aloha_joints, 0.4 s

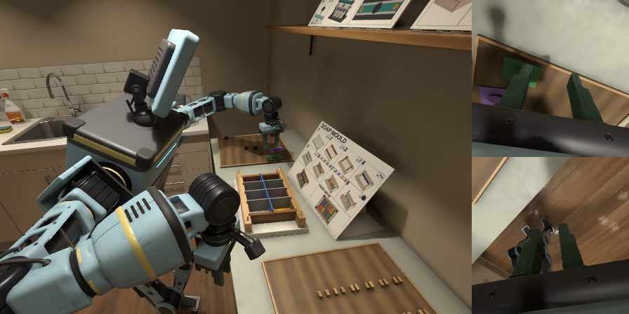R joints 152 69 -112 115 -73 96 58, 420 -360 200, 0 0 -100, -24 -97 0, 22. L joints 123 65 -93 95 94 -93 -35, 509 409 121, 0 -1 -100, -91 -42 0, 46. Torso joints 417. Base. Camera 519 -677 674, -15 86 -49, 99 15 -4
[2.150, 1.131, -1.628, 1.663, 1.637, -1.621, -0.610, 0.42, 2.661, 1.206, -1.957, 2.010, -1.275, 1.678, 1.020, 0.20, 0.417, 0.000, 0.000, 0.000]

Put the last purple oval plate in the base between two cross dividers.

[2.132, 1.152, -1.651, 1.316, 1.613, -1.597, -0.909, 0.42, 2.670, 1.205, -1.952, 2.009, -1.270, 1.686, 1.021, 0.20, 0.414, 0.000, 0.000, 0.000]
